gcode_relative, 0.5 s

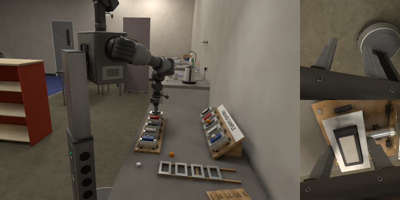R 486 49 72, 1 0 -100, -64 -77 0, 57. L 356 467 206, 0 0 -100, 2 -100 0, 45. Base. Camera -358 -1184 619, 51 81 -29, 85 -53 2

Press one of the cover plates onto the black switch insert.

T1 G91 G1 X0.5 Y-0.5 Z0.8 A0.3 B-0.1 C0.0 S69.8
